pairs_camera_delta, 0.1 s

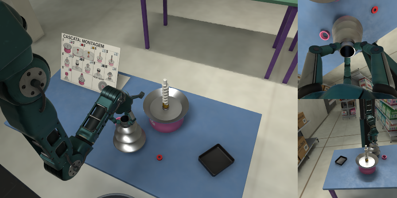R -107 90 1064, 7 66 75, -16 75 -64, 40, tips 0 -29 151, 24 14 152, -25 14 152. Camera 1781, -7 -65 -75

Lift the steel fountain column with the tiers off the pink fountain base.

position x=-1 y=-6 z=-8 rotation rx=-0.1 ry=-0.1 rz=+0.0 grip=+2 thumb thumb_x=+0 thumb_y=-1 thumb_z=+0 index index_x=+1 index_y=+1 index_z=+0 middle middle_x=+0 middle_y=+1 middle_z=-1
